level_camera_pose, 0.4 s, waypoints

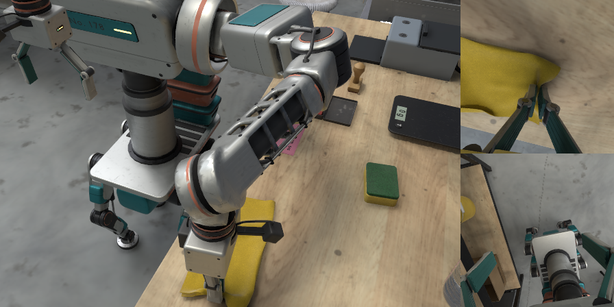R -358 507 728, 0 100 0, -92 0 38, 144. L -24 659 351, 0 100 -4, -25 -4 -97, 5. Camera 1580, 0 69 72, 100 0 0
R410627432500600500408500538144 L494665338500600496475496403005

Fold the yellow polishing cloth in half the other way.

R411627432500600500408500538144 L495662343491593463477462410007
